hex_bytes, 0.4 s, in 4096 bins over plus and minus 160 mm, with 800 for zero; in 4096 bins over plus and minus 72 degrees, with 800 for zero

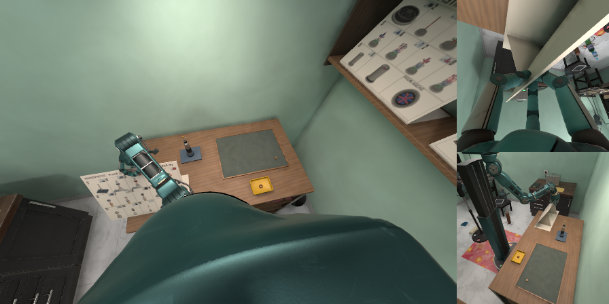R -444 649 279, -41 85 -34, 15 -31 -94, 0, tips 0 -12 152, 6 3 153, -4 2 151. Base. Camera 1719, 0 86 52, 100 0 0

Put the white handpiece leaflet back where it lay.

7D19AD79E8017FC7FDB95800800800800800800800800800800800800
